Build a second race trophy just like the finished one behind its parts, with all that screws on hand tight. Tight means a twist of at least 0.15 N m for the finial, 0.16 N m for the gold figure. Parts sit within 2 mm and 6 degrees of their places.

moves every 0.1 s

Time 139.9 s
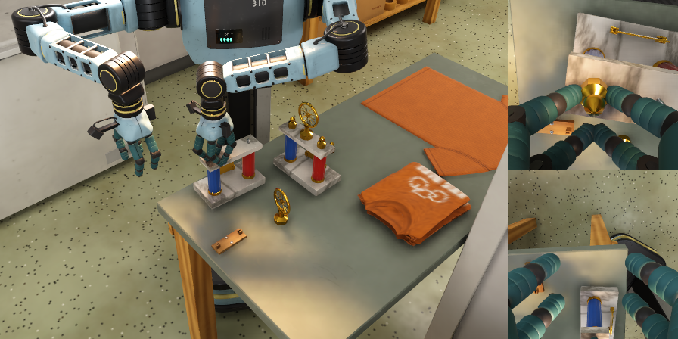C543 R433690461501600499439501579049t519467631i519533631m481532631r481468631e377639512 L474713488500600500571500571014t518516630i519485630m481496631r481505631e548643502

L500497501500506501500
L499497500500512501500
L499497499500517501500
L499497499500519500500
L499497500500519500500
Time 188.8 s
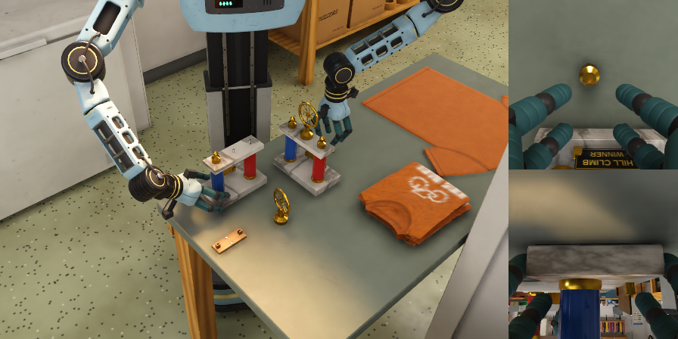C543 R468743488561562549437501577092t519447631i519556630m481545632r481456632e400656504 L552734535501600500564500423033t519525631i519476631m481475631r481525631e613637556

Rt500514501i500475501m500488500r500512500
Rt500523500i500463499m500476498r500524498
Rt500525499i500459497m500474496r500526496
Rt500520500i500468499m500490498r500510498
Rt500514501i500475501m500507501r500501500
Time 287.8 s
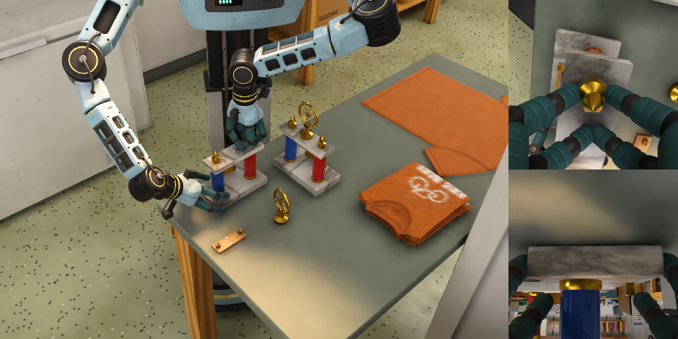C543 R468743488561562549437501578092t519448631i519556630m481543632r481457632e401656504 L492713502501600501575500434014t519515630i519484630m481495630r481505630e561627504

Rt500509501i499483502m500497500r500504500 L498498505500525500500
Rt500515501i499474501m500487500r500513500 L499498505500525500500
Rt500523499i499463498m500475497r500524497 L498498505500526500500
Rt500523500i499463498m500478497r500522497 L498498505500526500500
Rt500518500i499471500m500494499r500507499 L499498505500526500500
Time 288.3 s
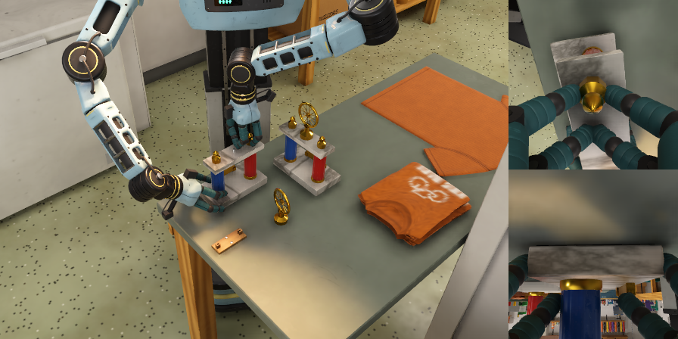C543 R468743488561562549437500578090t519449631i519555630m481525631r481467632e401656504 L490713503501600501548500412014t519515630i519484630m481495630r481505630e560626504

Rt500512501i499477501m500509501r500498500 L499498506500525500500
Rt500509501i499481502m500516502r500494501 L499498505500524500500
Rt500508501i499485502m500516501r500492500 L500498505500520500500
Rt500506501i499487501m500512500r500493500 L500498504500515500500
Rt500505501i498489502m500509500r500493500 L501498503
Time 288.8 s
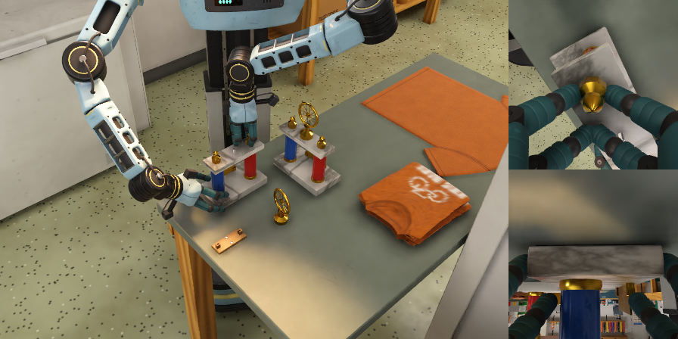C543 R468743488561562549437501578091t518448631i519555630m481540632r481460632e401656504 L489713504500600501519501402014t519515630i519484630m481495630r481505630e559625503

Ri499490502m500507500r500494500
Rt500506501i499488502m500503500r500498500
Rt500511501i499481502m500494500r500506500
Rt500518500i499470500m500482499r500518499
Rt500527499i499458497m500470496r500529496
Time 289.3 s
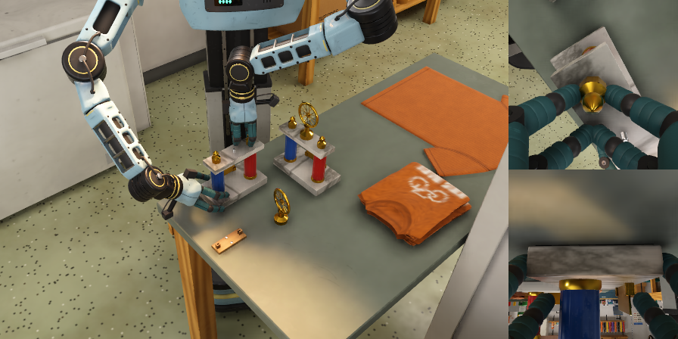C543 R468743488561562549437501578090t518448631i519555631m481539632r481462632e401656504 L489713504500600501516501401014t519515630i519484630m481495630r481505630e559625503

Rt500523500i499463498m500480497r500520497
Rt500517500i499472500m500498500r500505499
Rt500512501i499477501m500513502r500498500 L501497502
Rt501509501i499481501m500518502r500494500
Rt501507501i498485502m500516501r500492500
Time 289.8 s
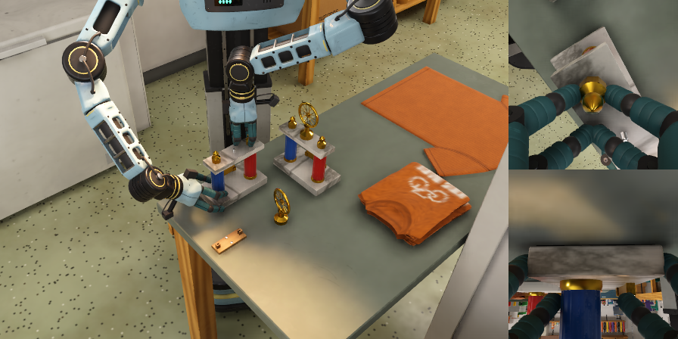C543 R468743488561562549437501578090t519448631i519555630m481531632r481465632e401656504 L489713504500600501516501401014t519515630i519484630m481495630r481505630e559625503

Rt500506501i498487502m500513500r500492500
Rt500506501i498489502m500509500r500493500
Rt500505501i499490502m500507500r500494500
Rt500508501i499485502m500501500r500501500 L502497502499501499500
Rt500512501i499478501m500492500r500509500 L501497502499505499500
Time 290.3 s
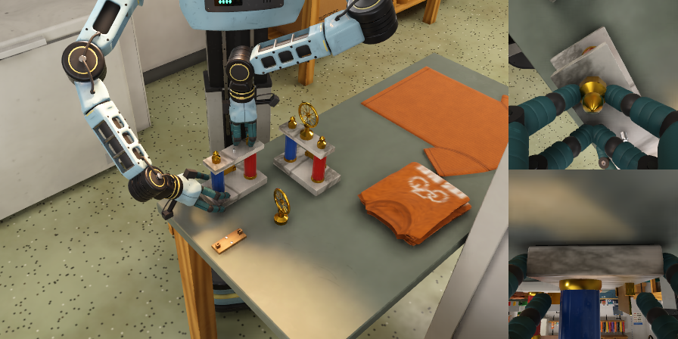C543 R468743488561562549437501578091t519448631i519555631m481545632r481456632e401656504 L489713504500600500515500401014t519515630i519484630m481495630r481505630e559625503

Rt500519500i499468499m500480498r500520498 L501498503500509499500
Rt500525499i499460497m500473496r500526496 L502497504500515500500
Rt500521500i499468499m500486498r500513498 L502497506500520500500e498493499
Rt500514501i499475501m500503501r500502500 L502497506500524500500
Rt500510501i499479502m500514503r500495501 L502497507500525500500
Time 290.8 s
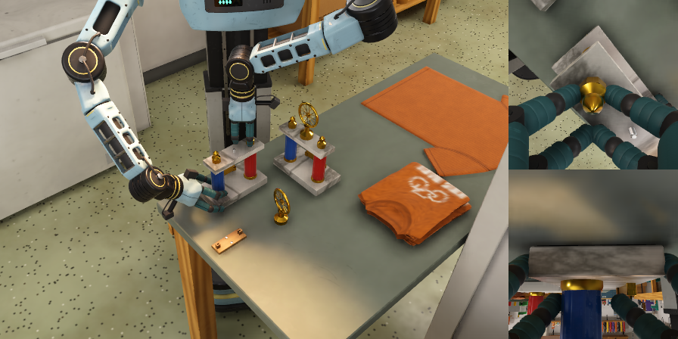C543 R468743488561562549437500578090t519449631i519556630m481524630r481467631e401656504 L489713505500600500495500400014t518515630i519484630m481495630r481505630e559624503

Rt500508501i499483502m500517502r500493500 L502497506500526499500
Rt500507501i499486502m500514501r500492500 L503497506500526499500
Rt500506501i499488502m500511500r500493500 L503497506499526499500
Rt500505501i499490502m500508500r500493500 L503497506499526500500
Rt500506501i499489502m500504500r500497500 L503497506500526500500
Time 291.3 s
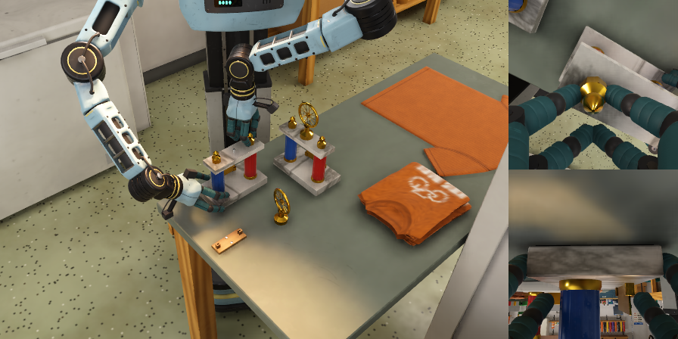C543 R468743488561562549437501578091t519447631i519555630m481544632r481457632e400656504 L489713507501600500461500408014t519515630i519484630m481495630r481505630e558623503

Rt500511501i499481502m500495500r500505500 L504497506500525500500
Rt500518500i499471500m500483499r500517499 L504497505500522500500
Rt500526499i499458496m500470495r500529495 L503498505500519500500
Rt500525499i499460497m500477496r500523496
Rt500518500i499469500m500495499r500508499 L502498503499507499500
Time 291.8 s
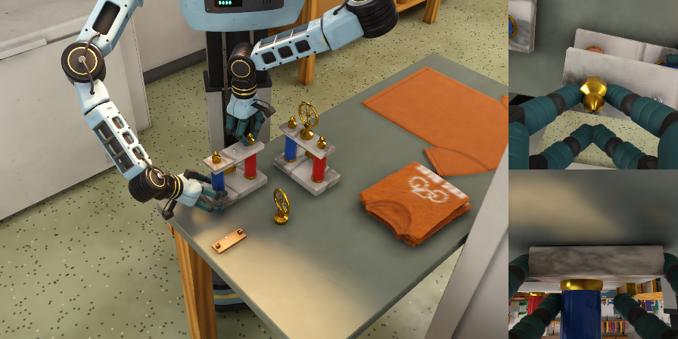C543 R469743488561562549437500578089t519450631i519556630m481521630r481467631e401656504 L490713509500600500436500423014t519515630i519485630m481495630r481505630e558622503

Rt500512501i499476501m500512502r500499500
Rt500509501i499480502m500519503r500495501
Rt500507501i499484502m500517502r500493500
Rt500507501i499486502m500513501r500492500
Rt500505501i499489502m500511500r500492500 L502497502500500500500t500476488i500535478m500533475r500467475
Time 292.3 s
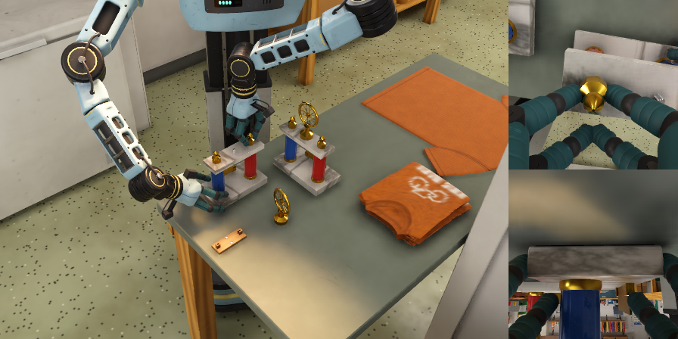C543 R468743488561562549437501578091t519448631i519555630m481539632r481461632e400656504 L490713509500600500434500425014t519515630i519485630m481495630r481505630e558621503

Ri499491501m500508499r500493500 Lt500476487i500536476m500534473r500466473
Ri499489501m500504499r500497500
Rt500511501i499481502m500494500r500506500 Lt499475487
Rt500518500i499471500m500482499r500518499 L502497502500503500500
Rt500526499i499459497m500471496r500528496 L502498503499508500500
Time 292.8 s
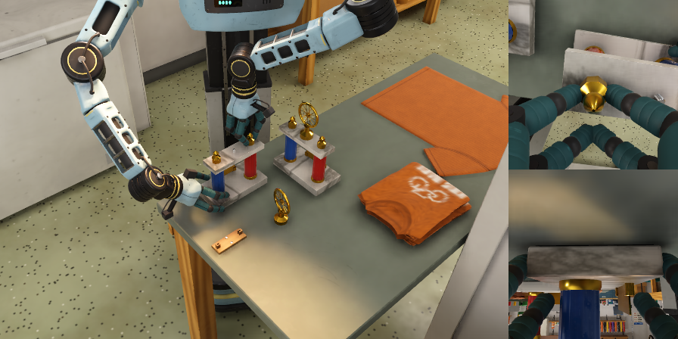C543 R468743488561562549437501578090t519448631i519555631m481539632r481462632e400656504 L490713509500600500434500425014t519515630i519485630m481495630r481505630e558622503

Rt500522500i499465499m500482498r500518498 L503497503499514500500
Rt500515501i499474501m500500501r500503500 L503498504499518499500
Rt500511501i499479501m500513502r500496500 L503497504500520499500
Rt500509501i499483502m500517502r500493500 L503497504500520499500e498493500
Rt500507501i499486502m500515501r500492500 L504497504500520500500
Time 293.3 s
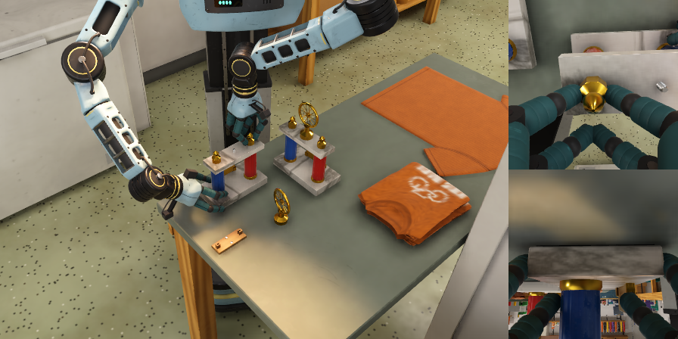C543 R468743488561562549437501578091t518448631i519555630m481533632r481464632e400656504 L491713510500600500419500442014t519515630i519485630m481495630r481505630e558620503

Rt500506501i499488502m500511500r500493500 L504497503499520500500
Rt500505501i499489502m500508500r500494500 L503497503499517500500
Ri499489502
Rt500509501i499483502m500498500r500502500
Rt500515501i499475501m500488500r500512500
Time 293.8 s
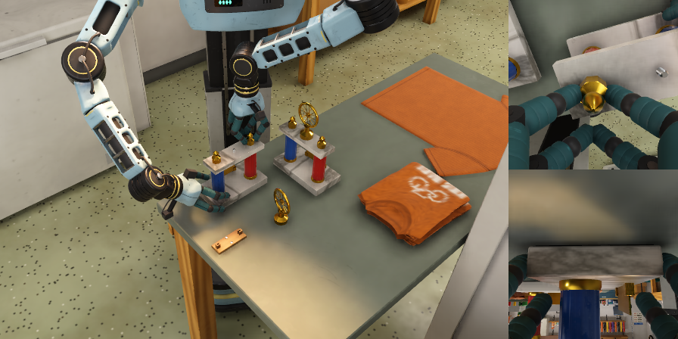C543 R468743488561562549437501578091t518448631i519555631m481544632r481457632e400656504 L491713510500600500409500459014t519515630i519485630m481495630r481505630e558619503

Rt500522500i499464499m500476498r500523498
Rt500524500i499461498m500477497r500523497
Rt500518500i499471500m500493499r500507499 L501497502500501500500
Rt500511501i499479501m500510501r500497500 L502497502500504500500
Rt500509501i499483502m500517502r500493500 L502497502499508500500
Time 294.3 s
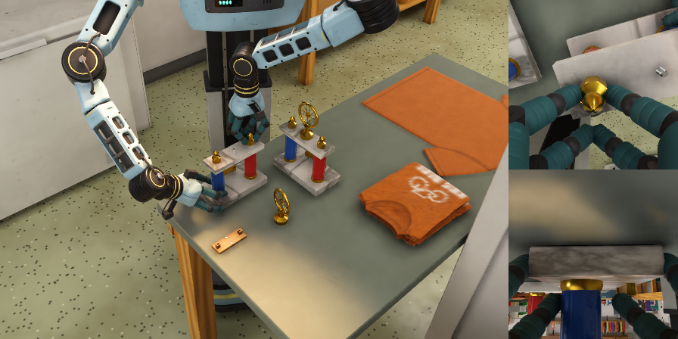C543 R468743488561562549437500578090t518449631i519556630m481526631r481466632e401656504 L491713510500600500408500460014t519515630i519485630m481495630r481505630e558619503

Rt501507501i499485502m500516501r500492500 L503497502499513500500
Rt501506501i498488502m500512500r500492500 L504498502499516500500
Rt500505500i499489501m500509499r500493499 L504497502500519500500
Ri499489501m500505499r500496499 L504497502500520500500
Rt500509501i499483501m500498500r500503500 L504498502499518500500
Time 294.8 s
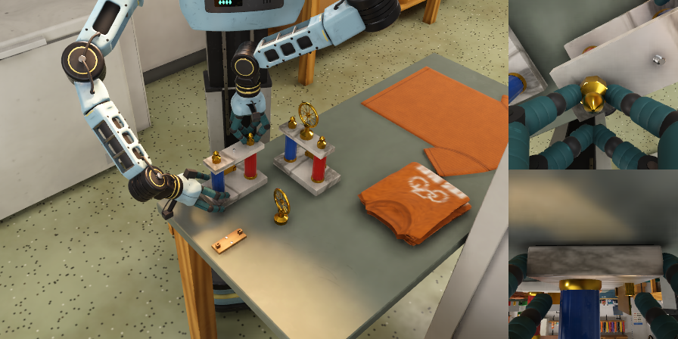C543 R468743488561562549437501578091t519447630i519555630m481544632r481456631e400656504 L492713511500600500402500480014t519515630i519485630m481495630r481505630e559618503

Rt500514501i499476501m500489500r500511500 L503498502499515500500
Rt500515501i499476501m500488500r500513500 L502498502499510500500
Rt500512501i499479501m500494500r500506500
Rt500510501i499483501m500503500r500497500
Rt500508501i499486501m500508500r500493500
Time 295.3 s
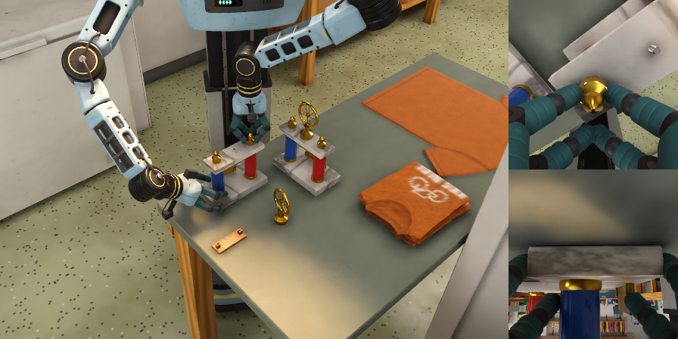C543 R468743488561562549437501578091t519448630i519555630m481535632r481464632e401656504 L493713511500600500400500493014t519515630i519485630m481495630r481505630e559618503

Rt500506501i499488502m500509500r500492500
Rt500505501i499490502m500508500r500493500
Ri499491502m500507500r500494500 L501497501500502500500
Rt500506501i499489502m500503500r500498500 L502497502500505500500i501537476
Rt500510501i499482501m500494500r500505500 L503498502499508500500i501537476
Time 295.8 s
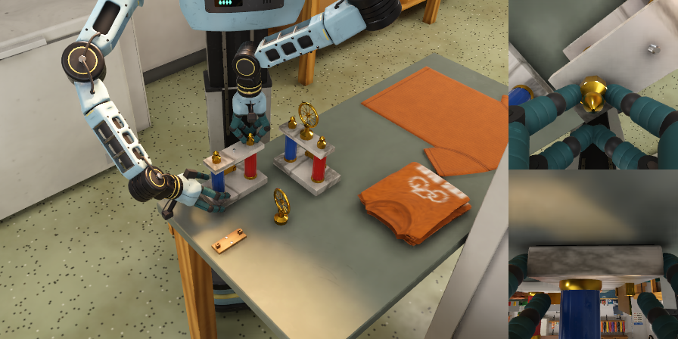C543 R468743488561562549437501578092t519448631i519556630m481546632r481455632e400656504 L493713511500600500400500494014t519515630i519485630m481495630r481505630e559618503

Rt500516500i499471500m500483499r500517499 L503498502499512500500i501536476
Rt500524499i499459497m500472496r500528496 L504498501499514500500i501536476
Rt500522500i499464499m500480498r500520498 L504497501500516500500i501536476
Rt500516501i499473501m500498500r500504500 L504497501500516500500i501536476
Rt500511501i499478501m500512502r500497500 L503497501499514500500i501536476e500493500
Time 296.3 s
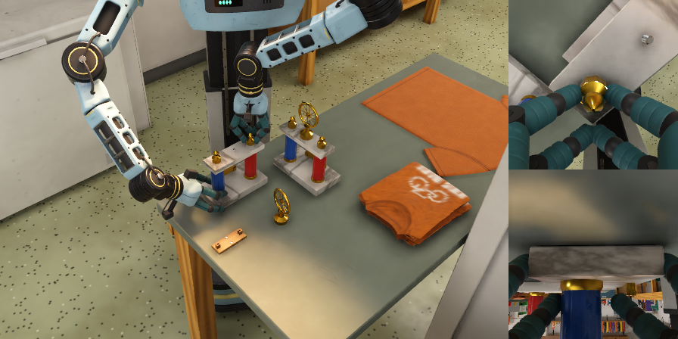C543 R468743488561562549437500578090t519449630i519556630m481523630r481467632e401656504 L494713511500600500401500512014t519515630i519485630m481495630r481505630e559617503

Rt500509501i499482502m500517502r500494500 L503497501499510500500i501536476
Rt500507501i499485502m500515501r500492500 L502497501499506500500i502536476
Rt500506501i499488501m500511500r500492500 Li502536476
Rt500505501i499489501m500509499r500493500 Li502536476
Rt500505501i499490501r500494500 Li502536476
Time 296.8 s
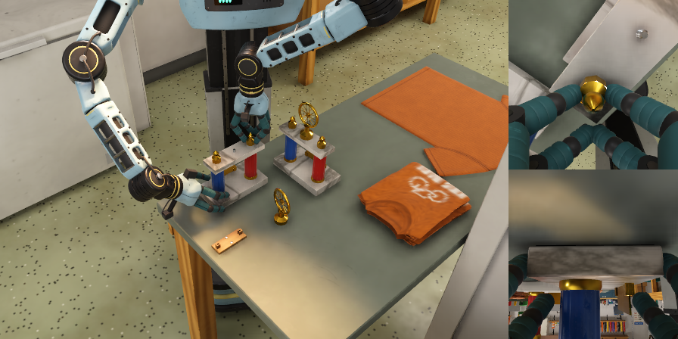C543 R468743488561562549437501578091t519448631i519556630m481543632r481457632e401656504 L494713511500600500402500520014t519515630i519485630m481495630r481505630e559616503

Rt500506501i499488502m500502500r500499500 Li502536476
Rt500510501i499481502m500494500r500506500 Li502536476
Rt500516501i499473501m500485500r500515500 L501497502499503500500i502537476
Rt500520500i499467499m500480498r500520498 L502497502499506500500i502537476
Rt500516500i499473500m500489499r500511499 L502497501500510500500i502537476
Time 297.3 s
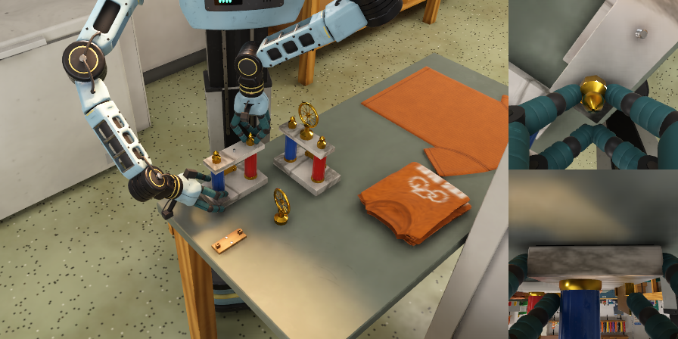C543 R468743488561562549437501578090t519449631i519555630m481533632r481466632e401656504 L495713511500600500403500522014t519515630i519485630m481495630r481505630e559615503

Rt500512501i499479501m500502500r500499500 L503497501500512501500i502537476
Rt500509501i499482501m500511501r500494500 L503497501500514501500i502537476
Rt500507501i499485502m500513501r500492500 L503497501499514500500i502537476
Rt500506501i499487502m500511501r500492500 L503497501499513500500i502537476
Rt500505501i499489502m500508500r500493500 L503497500499511500500i502537476
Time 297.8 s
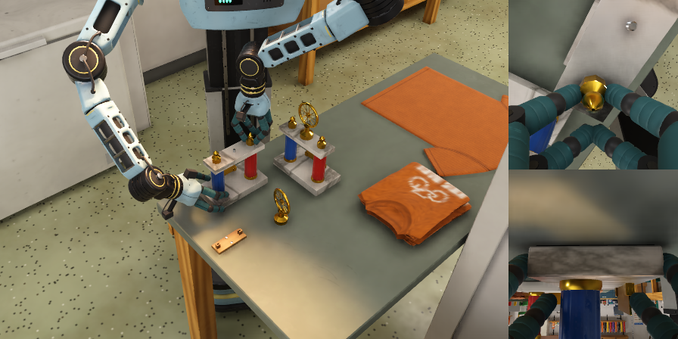C543 R468743488561562549437501578091t519448631i519556630m481541632r481460632e401656504 L495713511500600500408500538014t519515630i519485630m481495630r481505630e559615503

Rt500505501i499490502m500506500r500494500 Li502537476
Rt500506501i499487502m500501500r500499500 L502497501499505500500i502537476
Rt500511501i500480501m500493500r500507500 Li502537476
Rt500518500i500469500m500482499r500518499 Li502537476
Rt500524500i500460498m500474497r500527497 Li503537476
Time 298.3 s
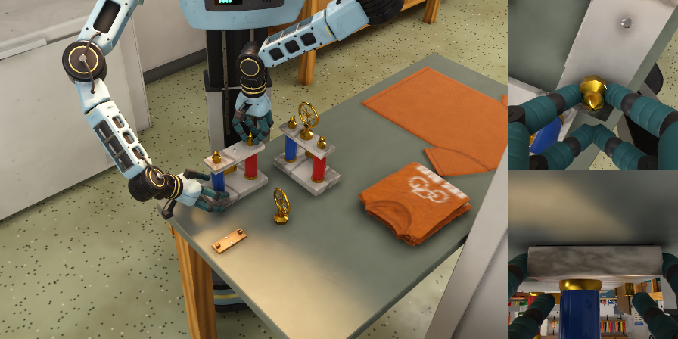C543 R468743488561562549437501578090t519448631i519555631m481538632r481462632e401656504 L496713511500600500410500544014t519515630i519484630m481495630r481505630e559614503

Rt500520500i500467499m500485498r500516498 Li503537475
Rt500512501i500477501m500504500r500499500 Lt499486494i502523489m500521487r500479487
Rt500509501i500482502m500515502r500494501 Lt500499499i500502499m500502499r500498499
Rt500507501i499484502m500517502r500492501 Lt500502500i500498500m500498500r500502500
Rt500506501i499487502m500513501r500492500 Lt500504500i500496500m500496500r500504500
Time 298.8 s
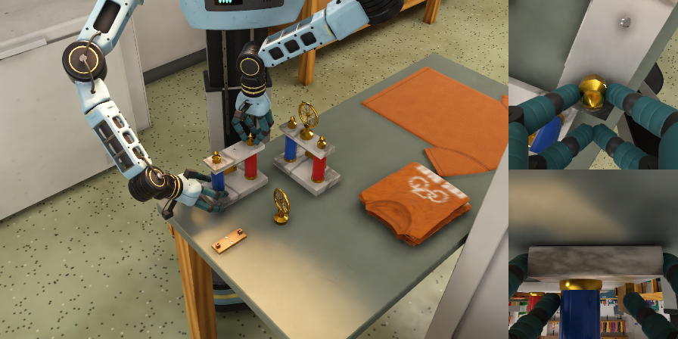C543 R468743488561562549437501578091t519448631i519555630m481536632r481462632e401656504 L496712511500600499410500544018t520517630i519482631m481493630r481506630e559614503

Rt500505500i499489501m500510499r500493499 Lt500508500i500492500m500488500r500512500
Rr500495499 Lt499509501i500491500m500486501r500515501
Rt500509501i500484502m500499500r500502500 Lt499504501i500495500m500487501r500513501
Rt500513501i500477501m500490500r500510500 Lt499499501i500500501
Rt500515501i500474501m500487500r500513500 Lt500498500i500502500r500504500
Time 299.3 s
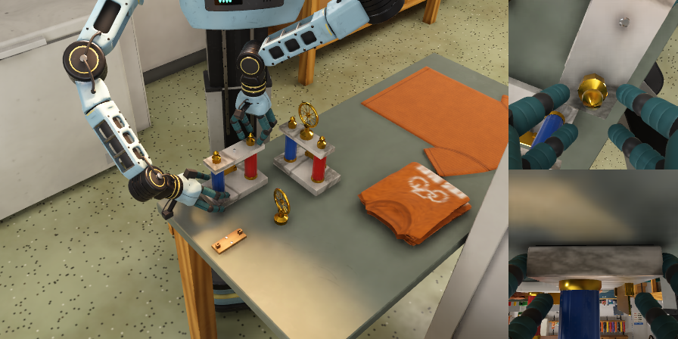C543 R468743488561562549437501578091t519448630i519555630m481542632r481459632e401656504 L496712511500600499410500545034t519525631i519474631m481478631r481521631e559614503

Rt500513501i500477501m500492500r500508500
Rt500510501i500482501m500501500r500499500
Rt500508501i500485502m500507500r500494500
Rt500507501i500487502m500509500r500492500
Rt500506501i500489501m500508500r500492500
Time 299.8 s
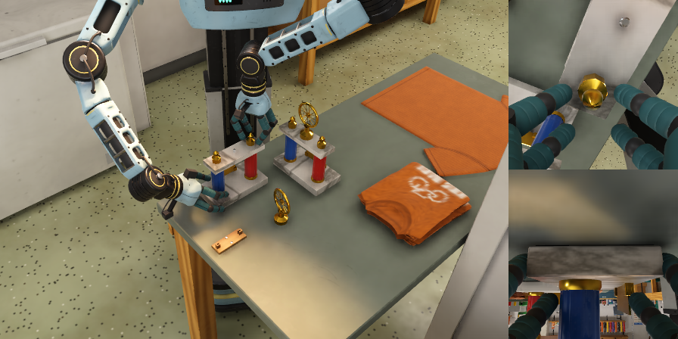C543 R468743488561562549437501578091t519448630i519555630m481538632r481462632e401656504 L496712511500600499410500545031t519523631i519476631m481477631r481523631e559614503

Rt500505501i500490501m500507500r500494500
Rt500506501i500489501m500503500r500497500
Rt500509501i500483502m500496500r500504500 L500500501
Rt500515501i500474501m500486500r500514500 L500501501
Rt500522500i500464499m500476498r500524498
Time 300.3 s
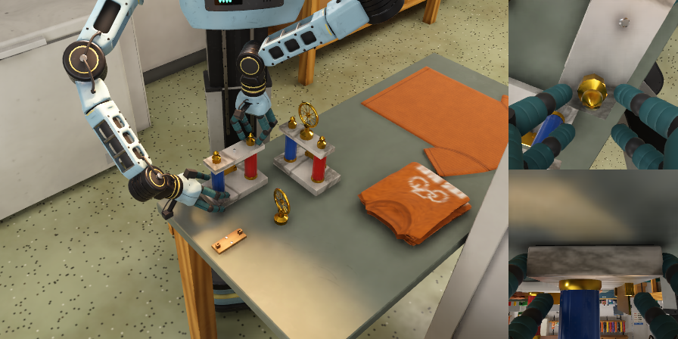C543 R468743488561562549437501578091t519448631i519555630m481540632r481460632e401656504 L496712511500600499410500545031t519523631i519476631m481477631r481523631e559614503

Rt500520500i500468499m500483498r500517498
Rt500515501i500475501m500498500r500503500 L501500501
Rt500511501i500480501m500510501r500497500
Rt500508501i500483502m500515501r500493500
Rt500506501i500487502m500514500r500491500e496504499 L500499501m500499500
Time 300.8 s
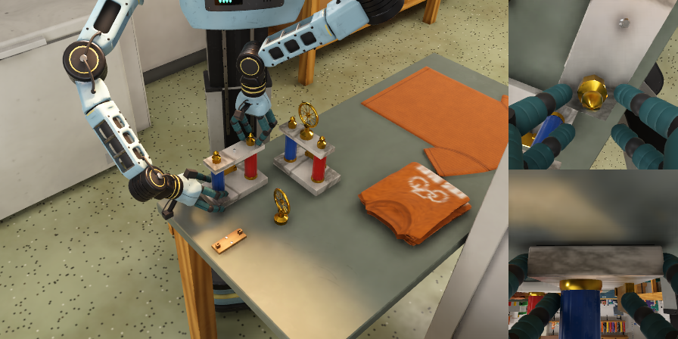C543 R468743488561562549437501578091t519448631i519555630m481534632r481464632e401656504 L496713511500600499410500545031t519523631i519476631m481477631r481523631e559614503

Rt500505501i500489502m500511500r500492500 L500492501500498500500
Ri500490502m500508500r500493500 L501482500500497500500t500501500i500499500r500501500
Ri500489502m500504500r500497500 L501468497500493501500m500499500
Rt500510501i500482502m500495500r500505500 L503460493500490500500t500501500m500499500r500502500
Rt500517501i500471500m500484499r500516499 L508466484500485500500r500501500
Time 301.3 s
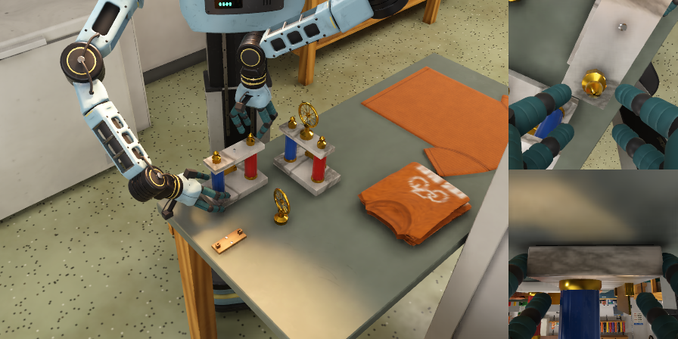C543 R468743488561562549437501578091t519448631i519555631m481544632r481456632e400657504 L496705510500600499408500539032t519524631i519475631m481476631r481524631e563611504

Rt500525499i500459497m500472496r500528496 L513478474500481500500t500501500i500499500m500499500r500501500
Rt500523500i500463498m500479497r500521497 L517490466500477500500
Rt500518500i500471500m500496500r500507499 L518497462501476500500m500499500r500501500
Rt500512501i500477501m500511502r500499500 L518499461500476500500
Rt500509501i500481501m500517502r500494500 L518500462500476500500
